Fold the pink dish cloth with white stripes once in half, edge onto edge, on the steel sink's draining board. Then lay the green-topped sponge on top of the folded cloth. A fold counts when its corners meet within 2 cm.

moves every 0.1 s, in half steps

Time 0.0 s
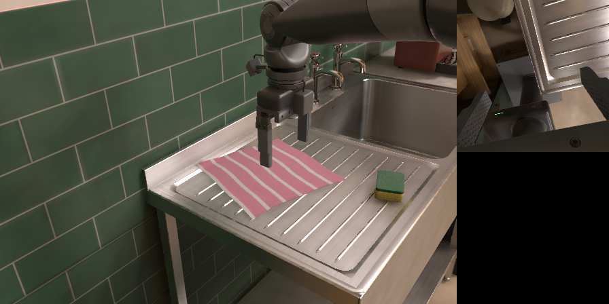C528 R520596422500600500564500577110e574525338

hold
R500506509500502500500
R500514525500504500500
R499526546500506500500
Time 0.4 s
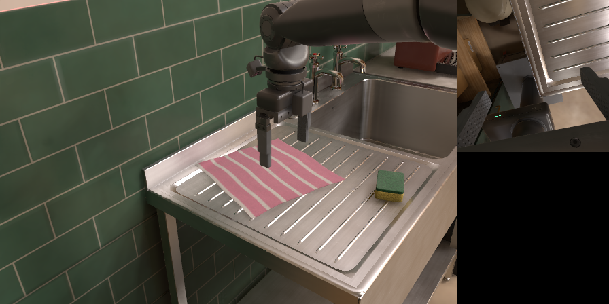C528 R520598425500600500566500575110e573525340

R500538565500510500500
R500552586500512500500
R500560599500514500500
R500564606500516500500
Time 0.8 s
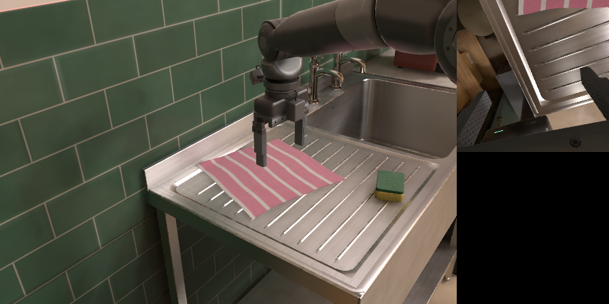C528 R520609443500600499572501569110e566528354

R500568606502518499500
R499574605502518499500
R498578598502516499500
R499586593501516502500
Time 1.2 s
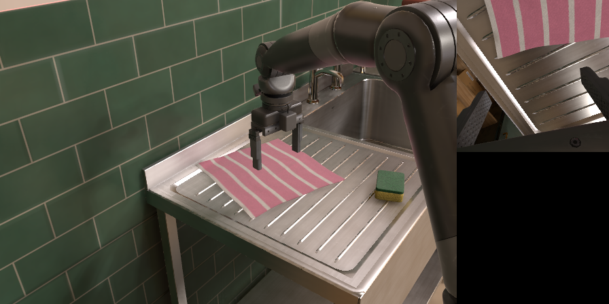C528 R520624464501600499580500560110e557536373

R500592586501516502500
R502592572502514499500
R499586555502510499500
R499568537
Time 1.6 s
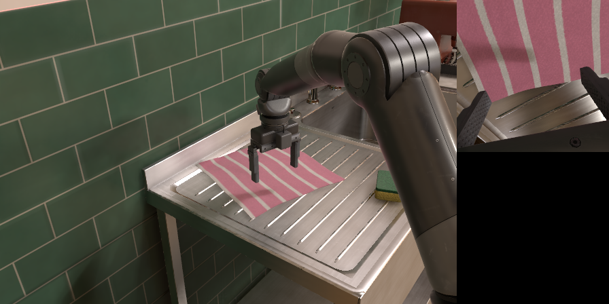C528 R520643478500600499585500553110e551546389

R500552522501502502500
R499528512
R500512504
hold
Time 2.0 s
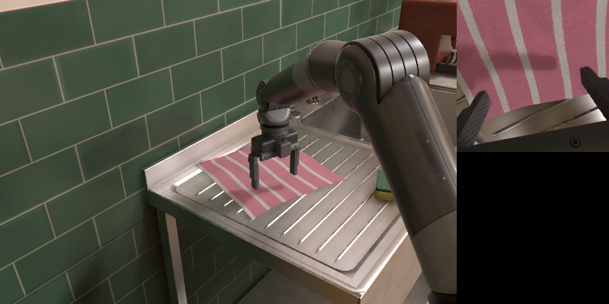C528 R520648480500600500585500552110e550550393

hold
R500498500
R500502500
R500506500
R502510499
R501512497
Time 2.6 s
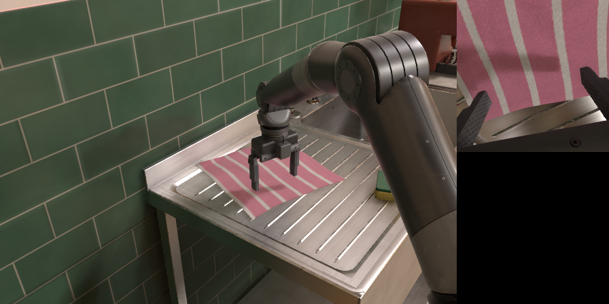C528 R520649480500600500585500552110e550550393

R501512497
R501512497
R502512499
R502512499
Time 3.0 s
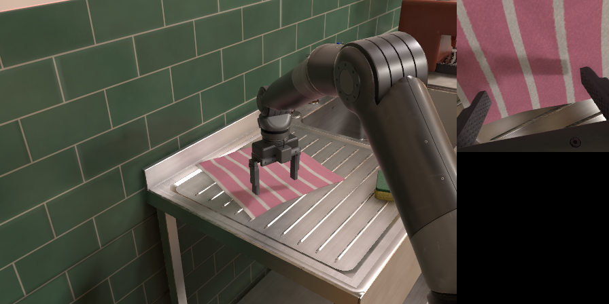C528 R520652480500600500585500552110e550551394

R502510499
R501510497
R499510498
R499512498
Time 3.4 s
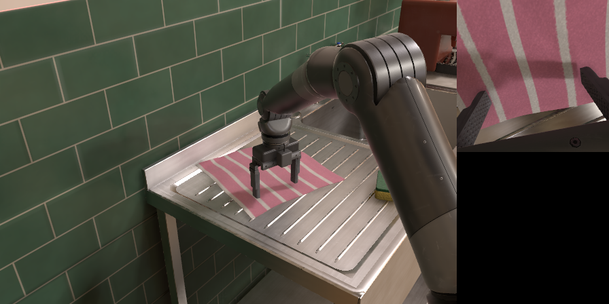C528 R521654479500600500585500552110e549551394

R502512499
R502512499
R500510500
R500512500
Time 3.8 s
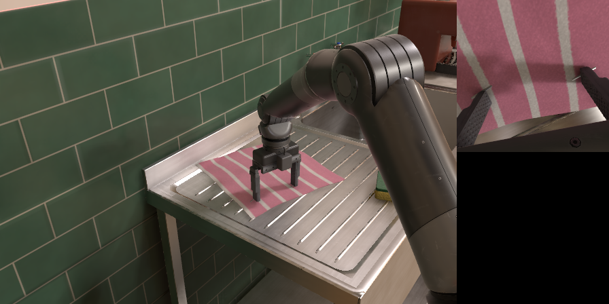C528 R521656479500600500585500552110e549552395

R500500500
hold
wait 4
R504500498
R509500491501498497500
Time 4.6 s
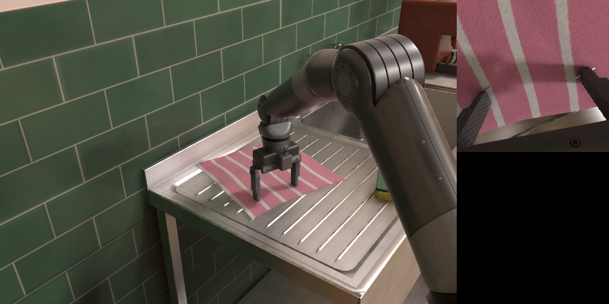C528 R521656479500600500585500553110e549551395

R518500482501494497500
R523502474500490500500
R529502473500490500500
R530500471500488500500
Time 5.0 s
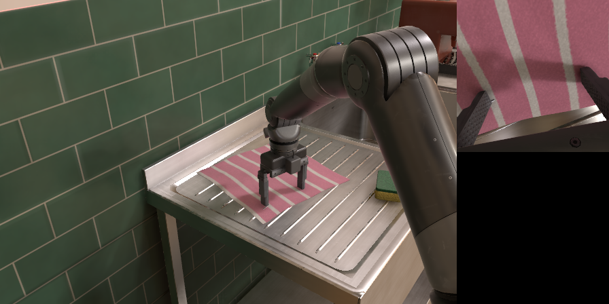C528 R526656474500600500582500558110e552548391

R530500471500488500500
R530502471500488500500
R528502472499490498500
R525502475499492498500
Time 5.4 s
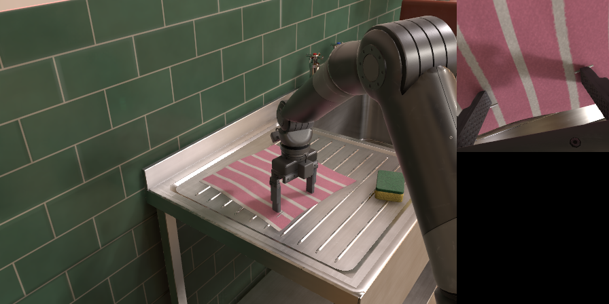C528 R532656468500600500577500564110e556544387

R519502481499492498500
R511502490
hold
R500502500
hold
R500496500500500500500
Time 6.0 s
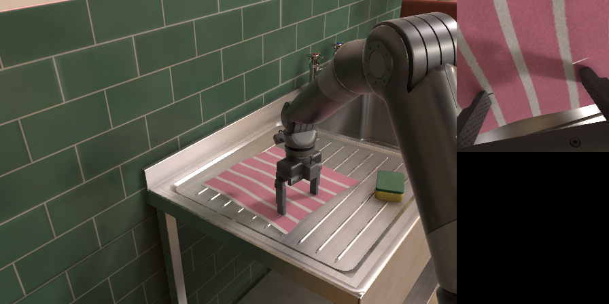C528 R534656466500600500575500566110e557543386

R500480500
R500466500502500499500
R500472500
hold
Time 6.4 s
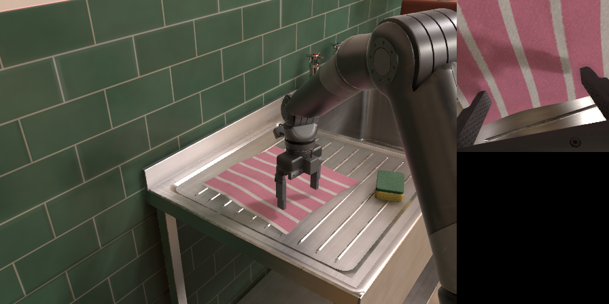C528 R534651466500600500575500566110e558541383

hold
R501498502500502500460
R506494503500510500460
R513488507500518500460
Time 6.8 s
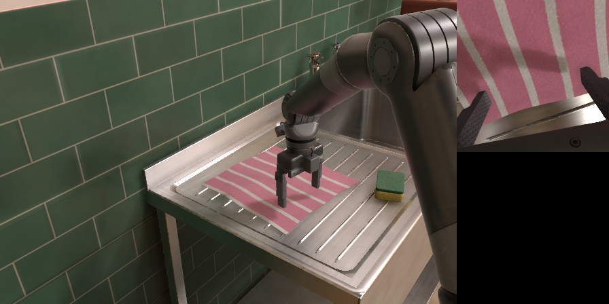C528 R534651467500600500578500563106e558541383

R522480511500532500500
R530474518500542500460
R541472526500552500460
R548476531500560500460
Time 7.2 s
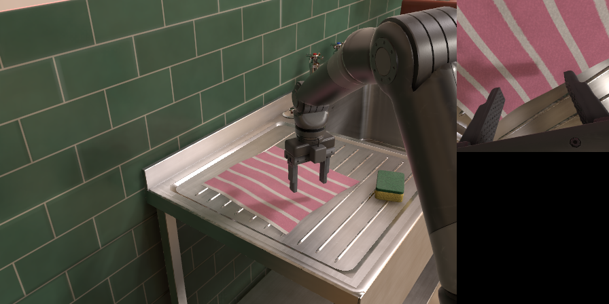C528 R541646471500600500594500535070e558541383

R553482533500564500460
R553484536500564500460
R554488537500564500468
R554492537500562500500
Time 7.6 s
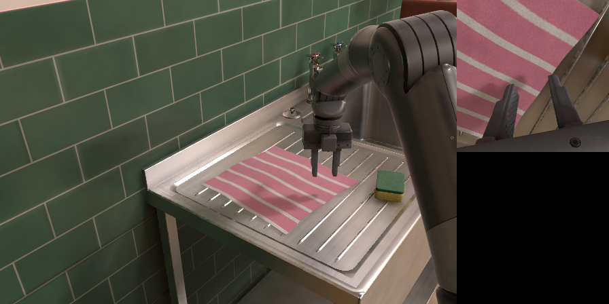C528 R552643478500600499599500490034e559543386

R554496537502562499500
R554498537502564499500
R554504537500564500500
R554510537500562500500
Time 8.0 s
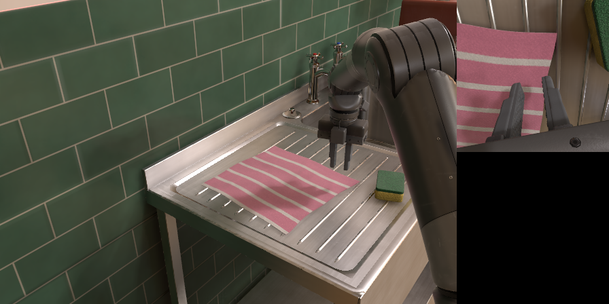C528 R563643486500600499585500447024e559547392

R547518534500554500500
R540522529502542499500
R532524522502524499500
R523526517
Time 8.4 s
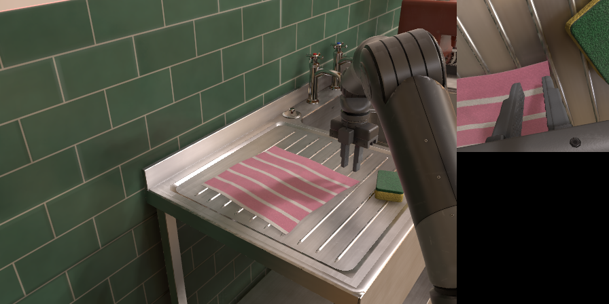C528 R571648491500600500569500427024e559552398

R514516509
R504506503
hold
R500500500
hold
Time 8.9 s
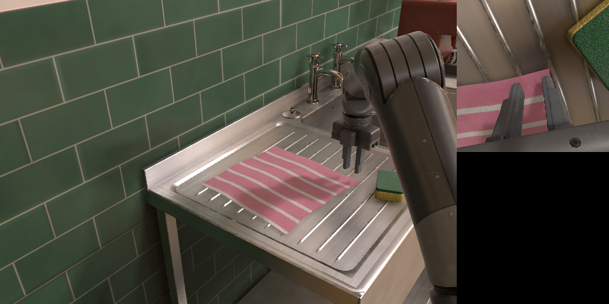C528 R572649492500600500569500428024e560553400

R499504498
R499508498
R499512498
R500512500
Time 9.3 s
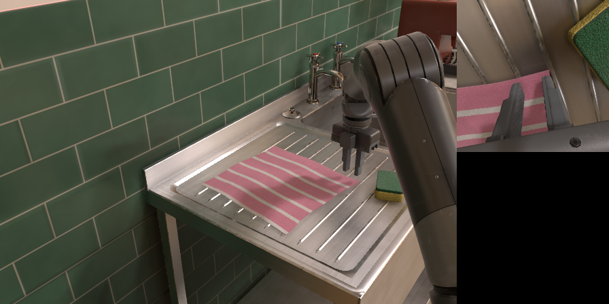C528 R572651492500600500569500428024e559553400

R498512501
R499512498
R499512498
R499512498
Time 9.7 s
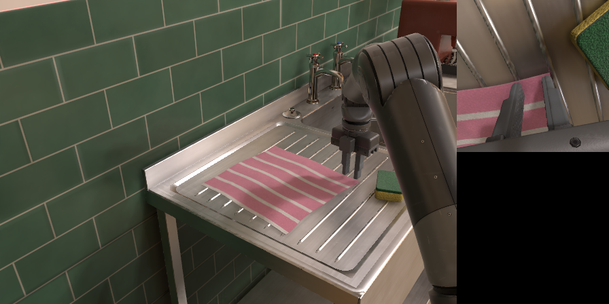C528 R572653492500600500569500428024e559554401

R500512500
R500512500
R500512500501500502500
R500510500
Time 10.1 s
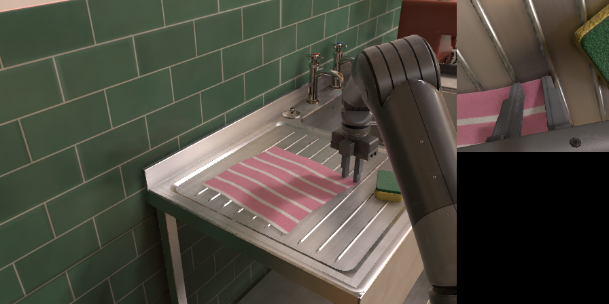C528 R572656492500600500569500428024e559554402

R500510500
R500500500
hold
R500500500
hold
hold
hold
R500504500
R500506500
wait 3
R500506500497500499500
hold
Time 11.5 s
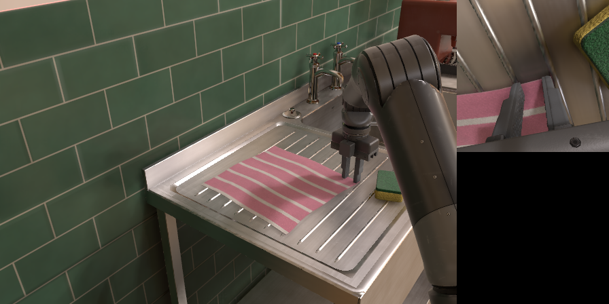C528 R572656492500600500569500428024e559555402

hold
hold
hold
R499506498502500499500
hold
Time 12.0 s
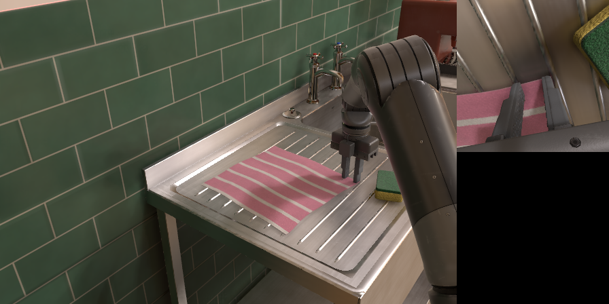C528 R572656492500600500569500428024e559555402

R500506500500500500500
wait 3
R499506498500500500490
R499506498500500500490
R500506500500500500490
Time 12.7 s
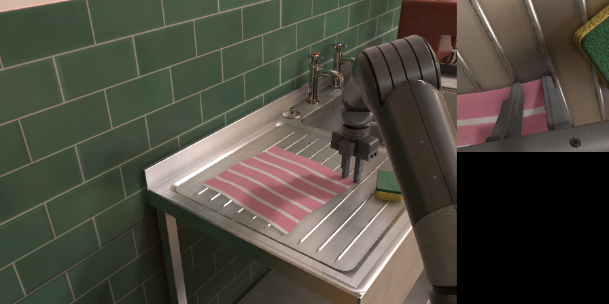C528 R572656492500600500569500428024e559555402

hold
R499506498500500500490
R499506498500500500493
R499506498500500500493
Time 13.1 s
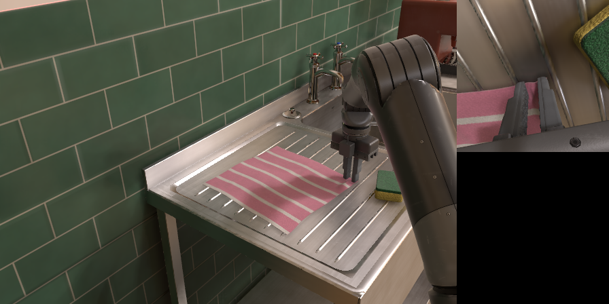C528 R572656492500600500569501428014e559555402

R500506500500500500493
R500506500500500500495
hold
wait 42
R499504498
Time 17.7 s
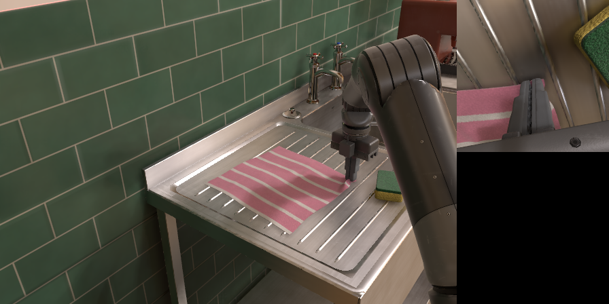C528 R572656492500600501569501428002e559554402

R497498499
R491488500
R480474504501500497500
R466448504503500496500
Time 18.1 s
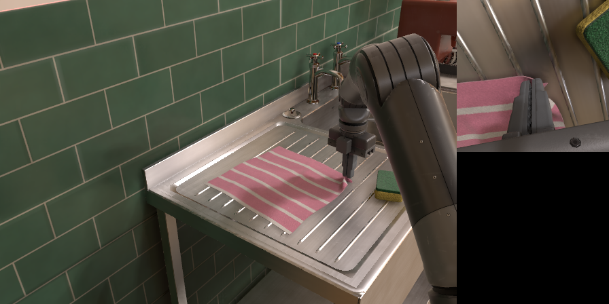C528 R569653492501600501569500428002e558554401

R454428506504500495500
R448412505506500495500
R441410504506500495500
R439406500503500494500
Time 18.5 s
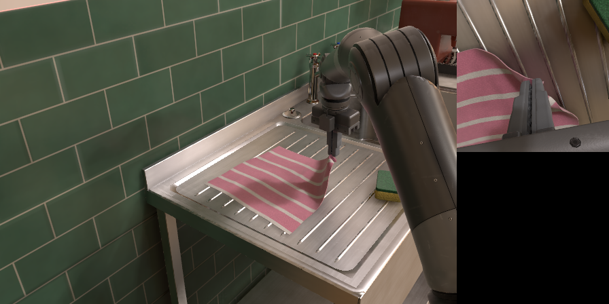C528 R558635493504600505569501428002e554550394

R439408496503500494500
R440410489506500495500
R440410484506500495500
R438410481504500495500
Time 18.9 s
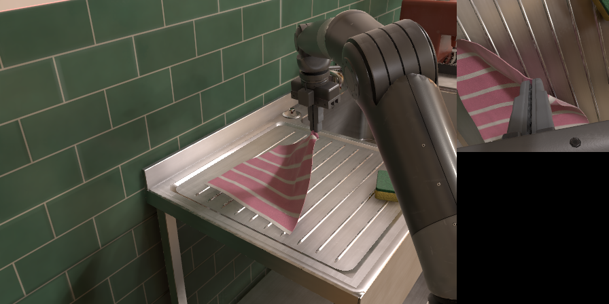C528 R545616491508599508569500428002e550546387

R440414475503502494500
R447426464505502493500
R463450456506500495500
R504504460504500495500
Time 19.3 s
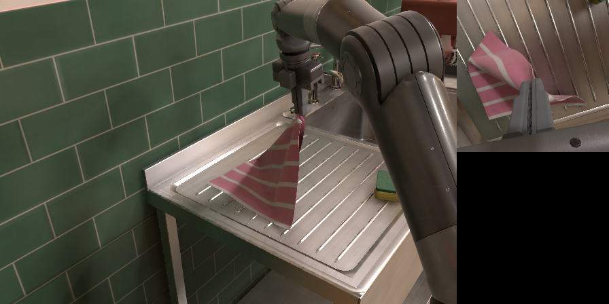C528 R536603483512598512569500427002e548542379

R541556471504500495500
R561586479503500494500
R563590478506500495500
R553590468506500495500
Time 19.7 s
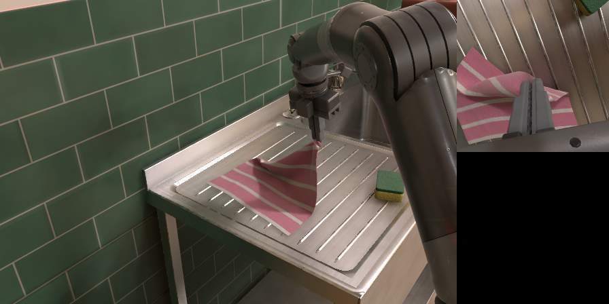C528 R548621478516597516568500427002e550538373

R537582454506500495500
R500560435505500493500
R465536421503500494500
R444530419504500495500
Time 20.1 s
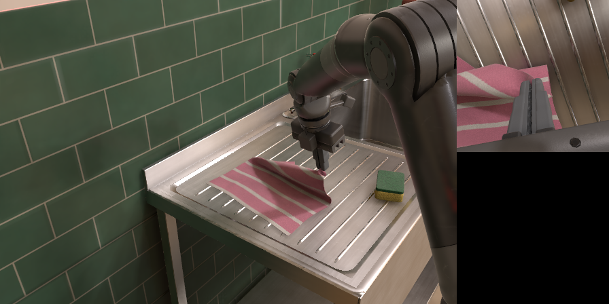C528 R546632465521596519568500427002e551534365

R442540424504500495500
R449556437503500494500
R460562451503500494500
R474556468503502496500
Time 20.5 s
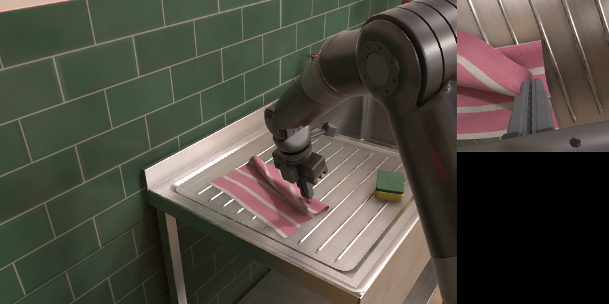C528 R536643452524594522568499427002e548533359

R485542481504502498500
R494524492502500499500
hold
hold
hold
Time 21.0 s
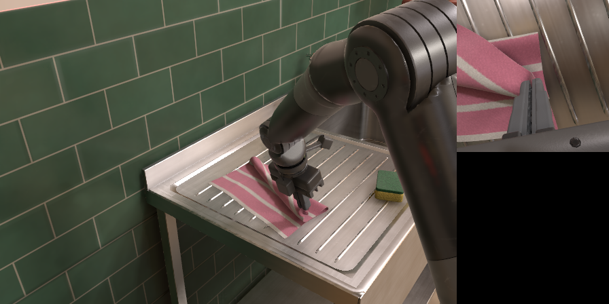C528 R535648451525594523568500427002e545534359

hold
R508484507
R519468515
R527456522
R528452524
